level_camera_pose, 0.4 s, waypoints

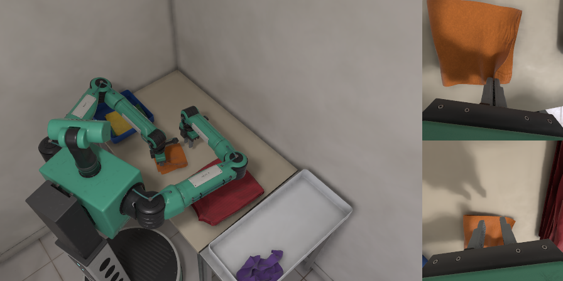R -122 1452 1113, -9 99 -7, 64 0 -77, 30. L -261 1500 1019, 0 100 0, 26 0 -97, 2. Base. Camera 1543, 0 79 61, 100 0 0
R470863528491599493564500423030 L435875505500600500526500403002 B500500500

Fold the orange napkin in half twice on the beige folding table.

R469864525491599492564500423040 L435877504500600500524500403000
